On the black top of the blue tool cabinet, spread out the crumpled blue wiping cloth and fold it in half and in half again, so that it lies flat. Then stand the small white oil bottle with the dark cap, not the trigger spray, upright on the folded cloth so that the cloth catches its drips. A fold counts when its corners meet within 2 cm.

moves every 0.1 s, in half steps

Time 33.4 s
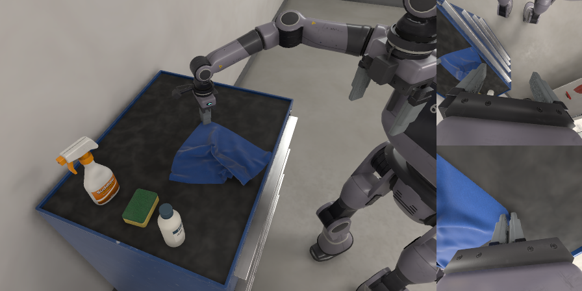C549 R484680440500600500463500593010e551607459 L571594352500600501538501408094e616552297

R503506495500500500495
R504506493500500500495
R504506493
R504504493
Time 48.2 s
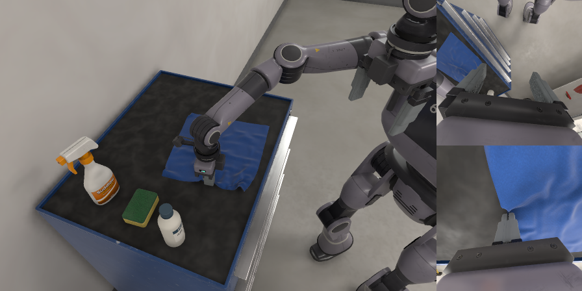C549 R488679375499600500527501596002e544609418 L571594352500600501538501408094e616552297

R503504510
R503504510
hold
hold
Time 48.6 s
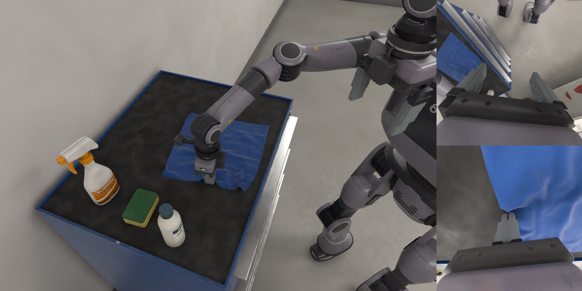C549 R488679376499600500527501596002e543609420 L571594352500600501538501408094e616552297

hold
R503486510
R506468521
R508448535496500499500
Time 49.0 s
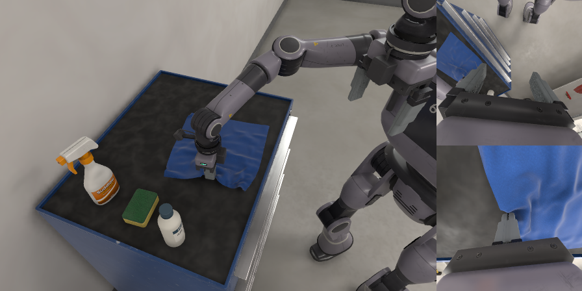C549 R489675379500600500527500596002e543606423 L571594352500600501538501408094e616552297

R511440547492500500500
R512432557488500503500
R516428562488500503500
R516426562490500501500e523460583
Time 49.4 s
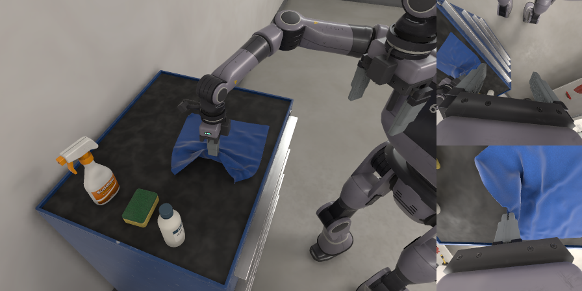C549 R492661391497600492527509596002e545598442 L571594352500600501538501408094e616552297

R514426565490500501500
R516436570488500501500
R518452578486500502500
R519486582487500504500
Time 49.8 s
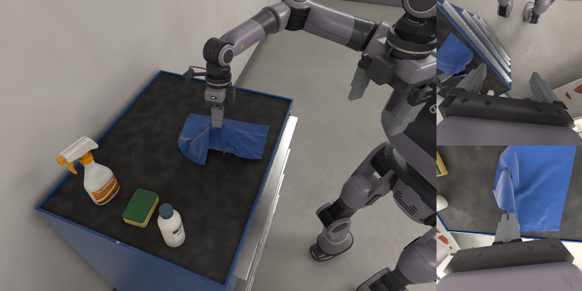C549 R496649406495598482527518595002e553594460 L571594352500600501538501408094e616552297

R519518576488500503500
R512524549
hold
hold
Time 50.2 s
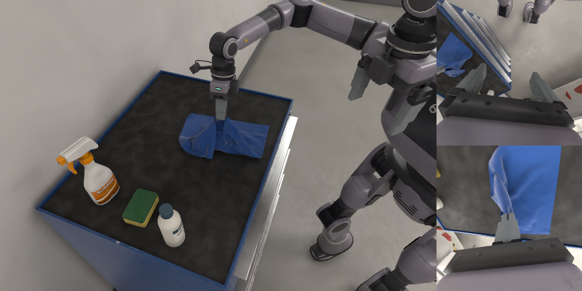C549 R498652415494597479526522594002e559597470 L571594352500600501538501408094e616552297

R499500498500500500500
hold
hold
R505520517496500501500
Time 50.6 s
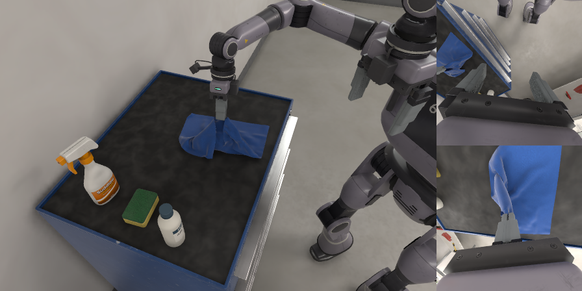C549 R498652415494597478526523594002e559597470 L571594352500600501538501408094e616552297

R510540537494500502500
R515560554490500503500
R515568560488500503500
R516572564488500503500
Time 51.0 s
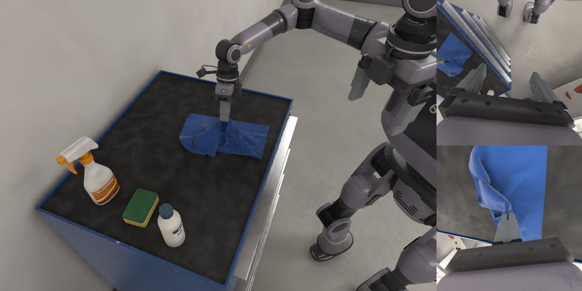C549 R501665426492595471526530592002e565602478 L571594352500600501538501408094e616552297

R515564560490500503500
R513550546492500502500
R509534531
R505526524
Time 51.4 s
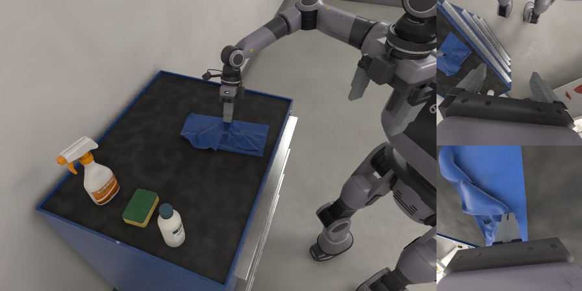C549 R504675435491594467526534590002e571606484 L571594352500600501538501408094e616552297

R504522520500500500512
R504514513
hold
hold
hold
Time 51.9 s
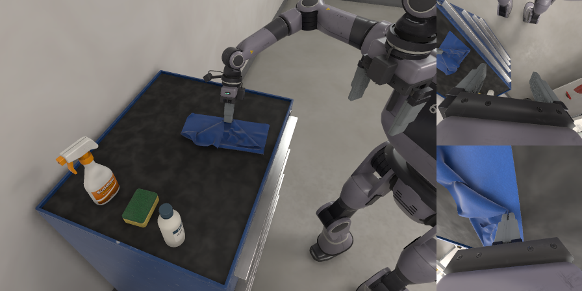C549 R504678437491594467526534590002e572607485 L571594352500600501538501408094e616552297

hold
hold
hold
hold
hold
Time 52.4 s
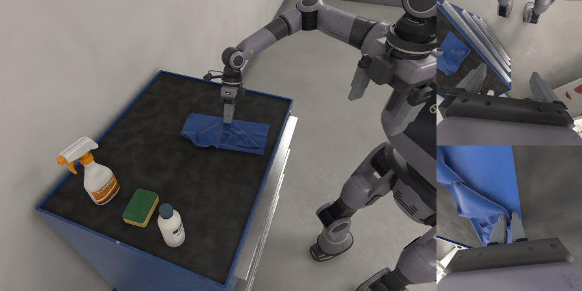C549 R504678437491594467526534590014e572607485 L571594352500600501538501408094e616552297

R502484506
R503468512
R503450510
R498440499502496499514
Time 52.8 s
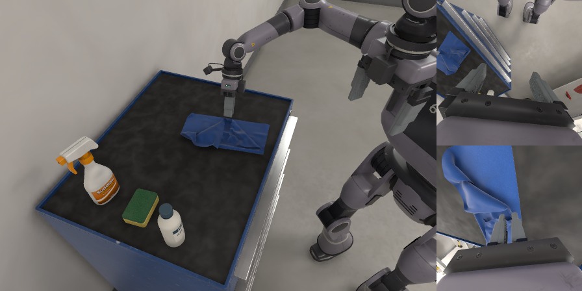C549 R505670439491594467525534590014e574606486 L571594352500600501538501408094e616552297

R490442478510486499500
R481448455523472500500e451474458
R473464429537456498500e420464423
R465478412545444498500e404460390
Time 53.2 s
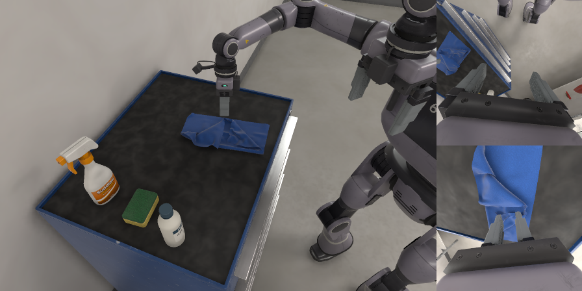C549 R500660428498599485502515599028e565601478 L571594352500600501538501408094e616552297

R461496401537440500500
R463508405523446502500
R469518421511456501500
R477520440502468501500
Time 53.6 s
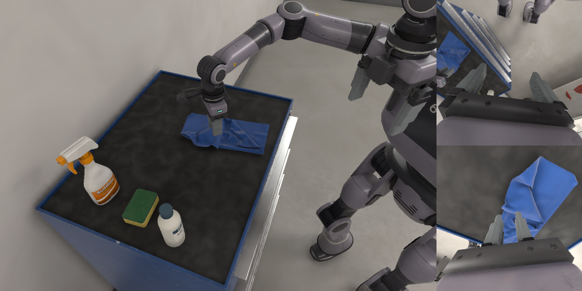C549 R493662410500600500466500594028e550598455 L571594352500600501538501408094e616552297

R487514468500484500500
hold
R500500500498500501500
hold
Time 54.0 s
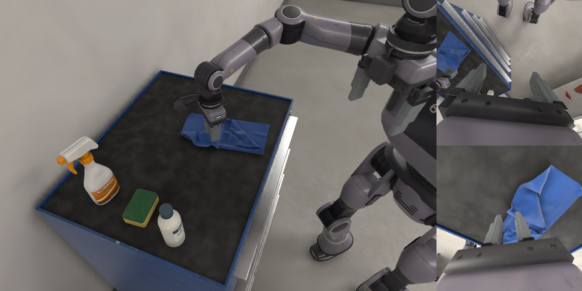C549 R492663407500600500462500592028e548599451 L571594352500600501538501408094e616552297

R500502500500504500500
R499512502500522500500
R497522503500542500500
R495532505500564500500
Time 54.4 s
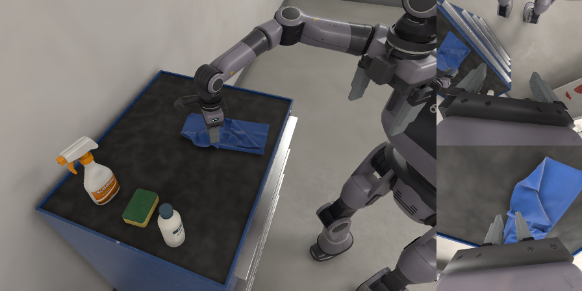C549 R491666407500600500482500598028e548600451 L571594352500600501538501408094e616552297

R495540504500576500500
R495544504500566500500
R497542503500546500500
R501536502500524500500
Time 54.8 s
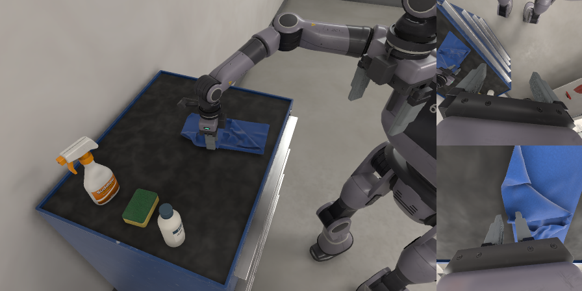C549 R490675408500600500524500597028e547603449 L571594352500600501538501408094e616552297

R500530500500508500493
R500518500
hold
R501500502
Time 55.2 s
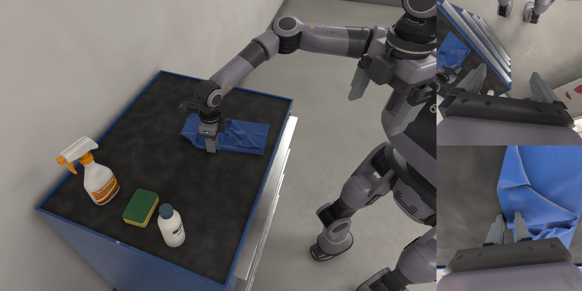C549 R490678408500600500525500597021e547605449 L571594352500600501538501408094e616552297

hold
hold
R500500500500500500493
R501500502
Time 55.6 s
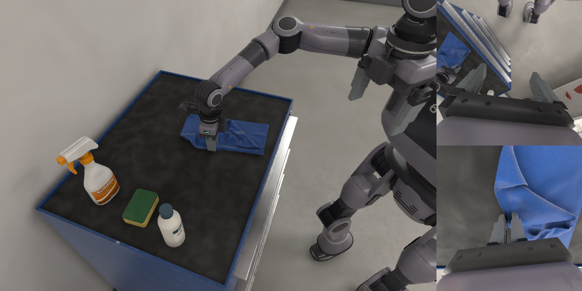C549 R490678408500600500525500597014e547605449 L571594352500600501538501408094e616552297

R502500506500500500495
R500500506
R500500506500500500495
R502500506
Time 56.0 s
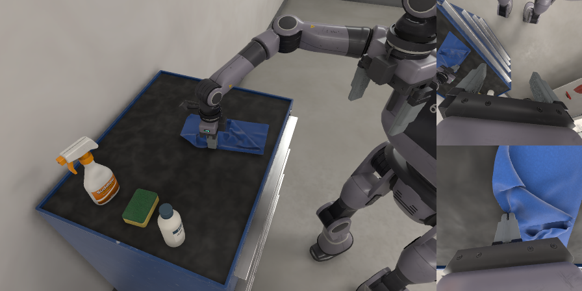C549 R490678410500600500525500597003e547605450 L571594352500600501538501408094e616552297

R502500508
R502500506
R501498504
R501498502
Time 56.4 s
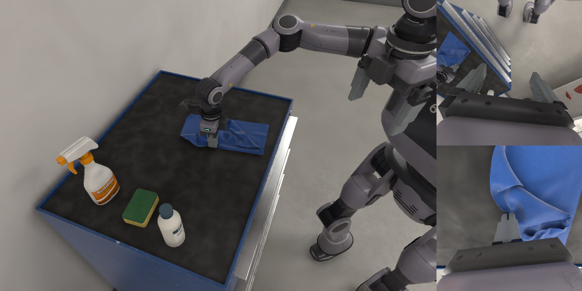C549 R491678411500600500525500597003e548605451 L571594352500600501538501408094e616552297

hold
hold
R493486510501490502500
R486470523501478502500
R477452538501456504500
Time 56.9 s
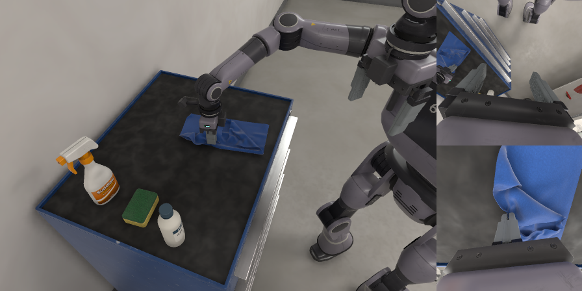C549 R489675413499600500518500598003e548604452 L571594352500600501538501408094e616552297

R471442546504438505500
R466438549504428507500
R469444544504430505500e507476509
R481464528501454504500
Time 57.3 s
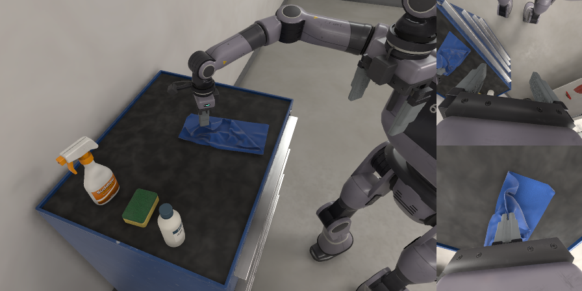C549 R483663423495600501470498595003e550600455 L571594352500600501538501408094e616552297

R493486510
hold
hold
hold
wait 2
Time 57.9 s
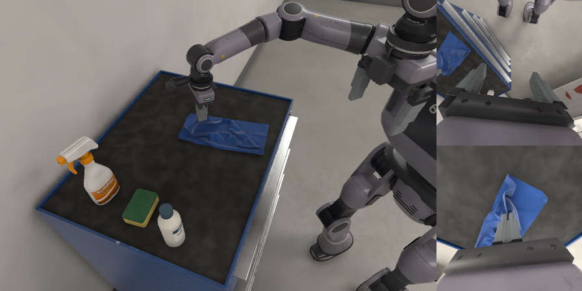C549 R482661424494600500463498593003e550599456 L571594352500600501538501408094e616552297

R494510510502486501500
R488518522503468503500
R481528537502452506500
R478534546502440506500
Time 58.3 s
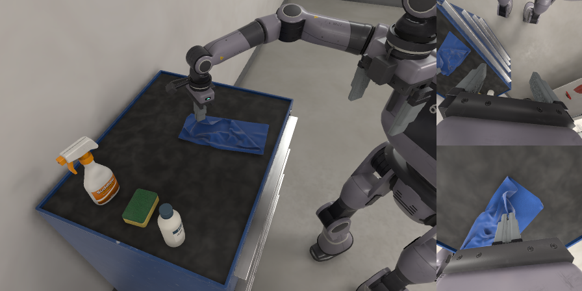C549 R480664428492600500445496584003e550601457 L571594352500600501538501408094e616552297

R474536547504434507500
R474536547504432507500
R478532541504438507500
R481528537504444505500
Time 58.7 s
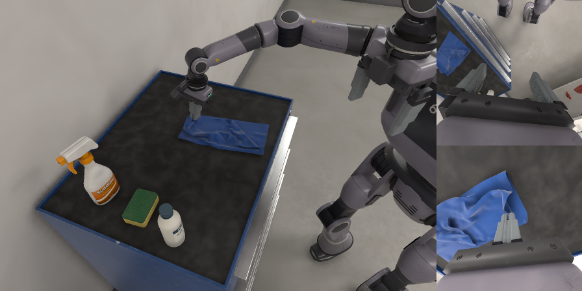C549 R475672438488599498414491550003e551606458 L571594352500600501538501408094e616552297

R485522527503462503500
R489518520501482502500
R490518517
R490518517501498502511
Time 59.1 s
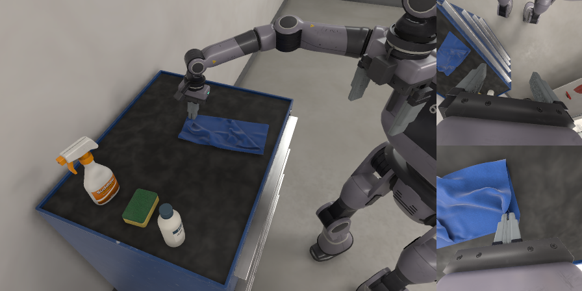C549 R473676443487599496407489534003e550609456 L571594352500600501538501408094e616552297

R494512510
hold
R500500500
hold
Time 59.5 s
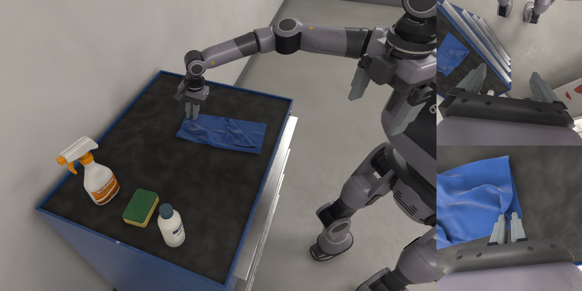C549 R472678444486599496406488533014e550610456 L571594352500600501538501408094e616552297

hold
hold
hold
R499484502
R497466503
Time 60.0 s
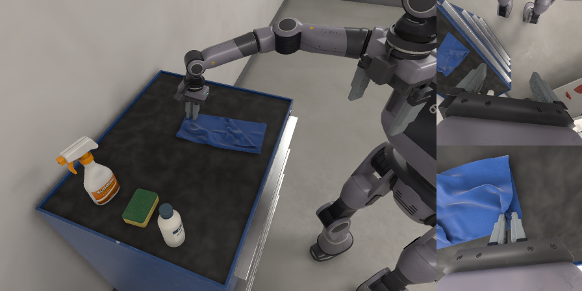C549 R472677444486599497406488533014e550609456 L571594352500600501538501408094e616552297

R496452501
R501446498499500498514
R515444485501490498500
R533450470503478495500
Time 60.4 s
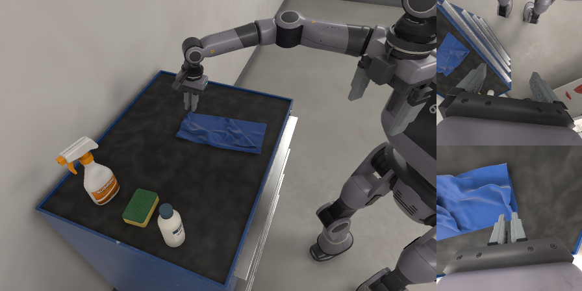C549 R473666443487599496406489531024e550604458 L571594352500600501538501408094e616552297

R556466449506462490500
R574482431507448488500
R583492425506438486500e511482518
R584498424506436486500e507484509
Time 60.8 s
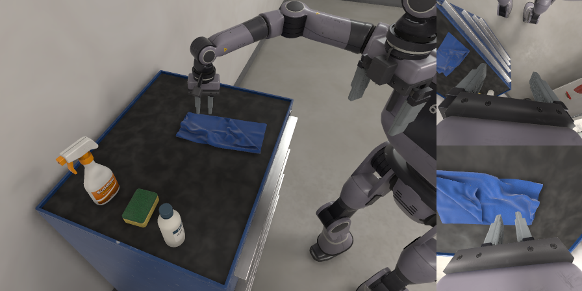C549 R486661431496600498400496496028e554600463 L571594352500600501538501408094e616552297

R584508422506440490500
R577518426501450496500
R559520444499462498500
R541516461499474498500
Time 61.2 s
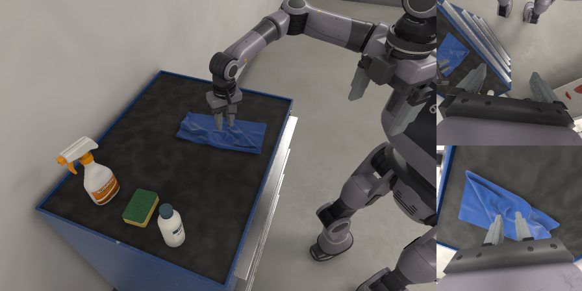C549 R502663416500600500408500460028e554600464 L571594352500600501538501408094e616552297

R521510478498486501500
R506504492498494501500
hold
hold
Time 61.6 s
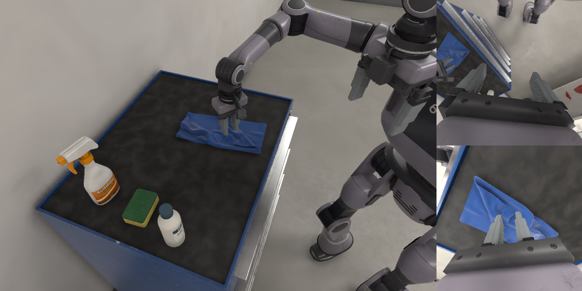C549 R504664413500600500411500454028e555600465 L571594352500600501538501408094e616552297

R492522509500506500500
R483544515500510500500
R484556517500510500500
R489556512500508500500
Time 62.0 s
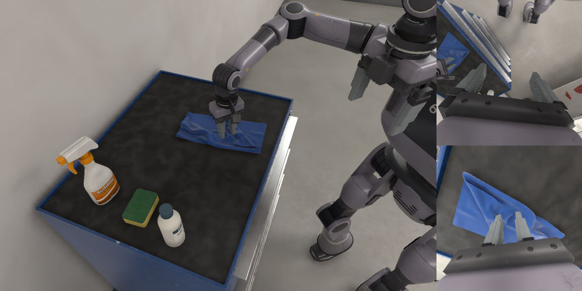C549 R502672416500600500409500458028e554603464 L571594352500600501538501408094e616552297

R493544506
R499530502500502500493
R501514502
hold
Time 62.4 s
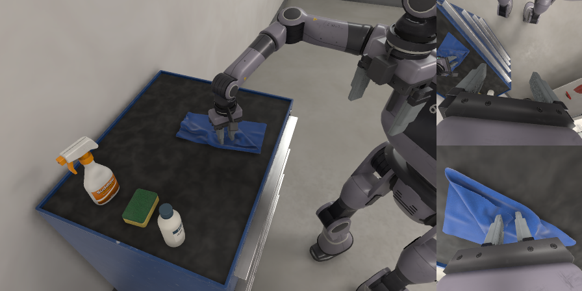C549 R501679417500600500408500461028e553606463 L571594352500600501538501408094e616552297

R500500500500500500504
hold
hold
R500500500500500500492
R502500501
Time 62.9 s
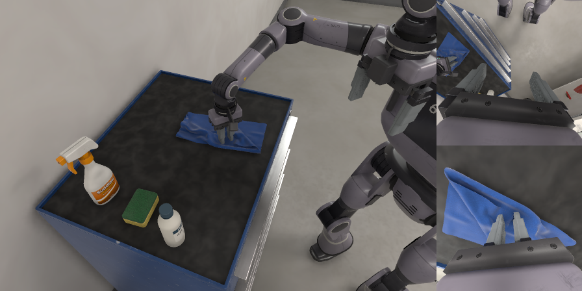C549 R501679417500600500408500461021e553606463 L571594352500600501538501408094e616552297

R505500503500500500490
R507498502500500500495
R507498502500500500494
R505500503
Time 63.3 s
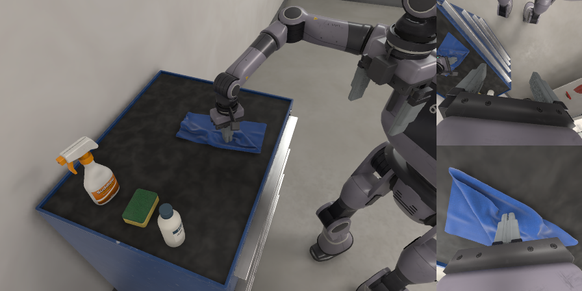C549 R503679417500600500408500460002e554605464 L571594352500600501538501408094e616552297

R505500503500500500495
R505500503
R505498503
hold
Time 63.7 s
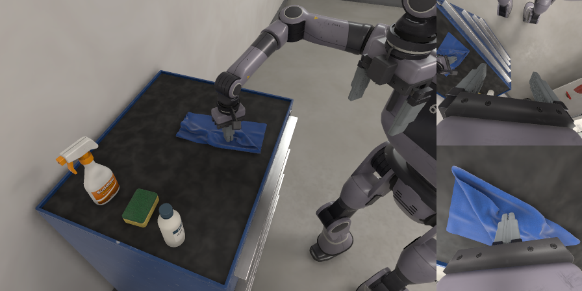C549 R504679418500600500408500460002e555605465 L571594352500600501538501408094e616552297

hold
hold
R509484504499500502500
R521466509499498504500
R536448517496496507500
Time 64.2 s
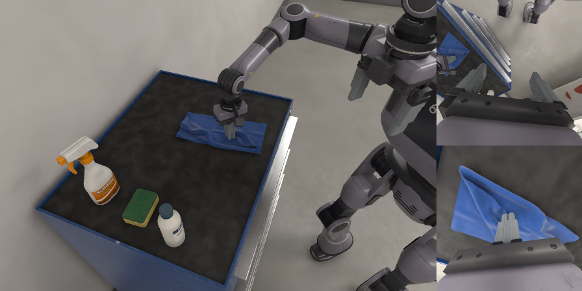C549 R506675418498600499408498460002e557604468 L571594352500600501538501408094e616552297

R546436522494496510500e548480559
R555434526493496512500e560482566
R555442526493494512500e564494563
R536466517496496507500e543502540
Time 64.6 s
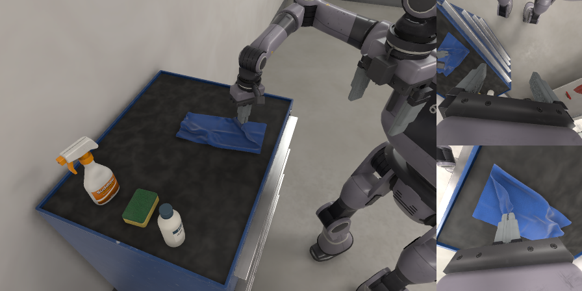C549 R517662424489599494411488457002e569601482 L571594352500600501538501408094e616552297

R512488505e515506515
R500500500500500500500e500504500
hold
hold
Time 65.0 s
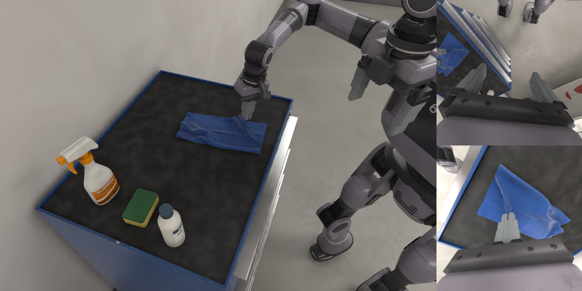C549 R518661424488599494411487457002e571602483 L571594352500600501538501408094e616552297

hold
hold
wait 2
R517518508497498505500
R536538517494496510500
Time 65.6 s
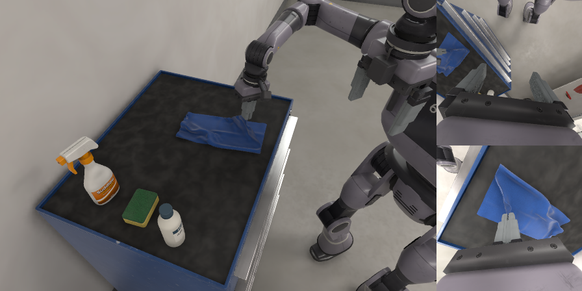C549 R519662425487599493411485456002e572603484 L571594352500600501538501408094e616552297

R551554525493496512500
R553556526493496512500
R545548520494496510500
R531534514496496507500
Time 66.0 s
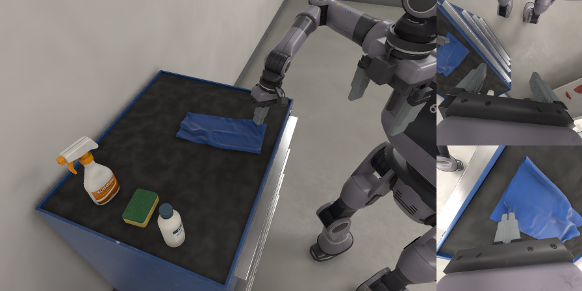C549 R529673430479597488414476455002e585607492 L571594352500600501538501408094e616552297

R522526510
R519522509500500500512
R512512507
R505504503
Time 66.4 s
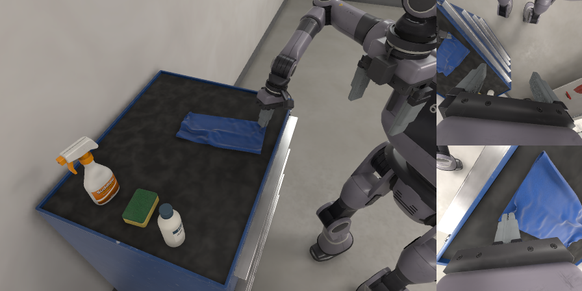C549 R533678432477597488415474454002e589608494 L571594352500600501538501408094e616552297

hold
hold
hold
hold
hold
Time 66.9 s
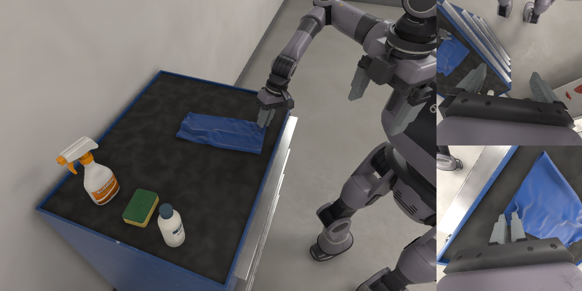C549 R533678432478597488415474454014e589608494 L571594352500600501538501408094e616552297

R505486503
R508468506
R507456504
R502450499500502500530
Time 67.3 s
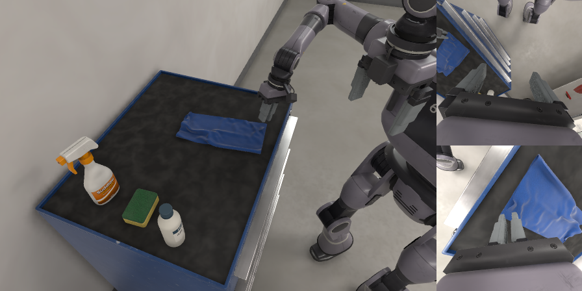C549 R535671432477597488415474454014e591608495 L571594352500600501538501408094e616552297

R497450488501512496500
R494458479502526491500
R492476471501548483500
R490494465502564477500
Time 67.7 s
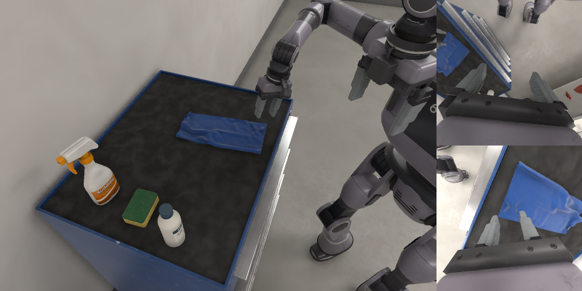C549 R534663428484598493404482478044e585606492 L571594352500600501538501408094e616552297

R491504461503572474500
R493506460504568476500e431480449
R495504466503556481500
R495504476502540487500
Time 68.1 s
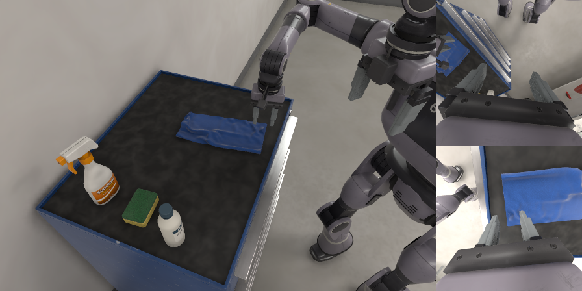C549 R532664420498600500402498521044e570603483 L571594352500600501538501408094e616552297

R499504488500520492500
R501500496499506498500
hold
R500500500
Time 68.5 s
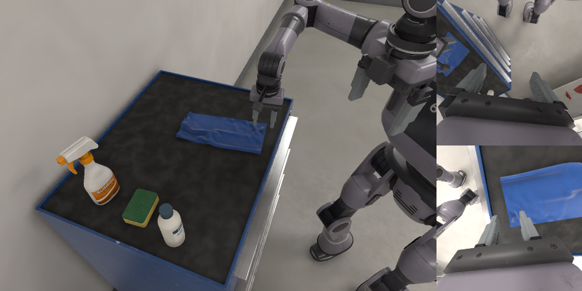C549 R532664419500600500404500527044e568602481 L571594352500600501538501408094e616552297

R498504501
R498520501501500502500
R496538499501500504500
R496552499501500504500
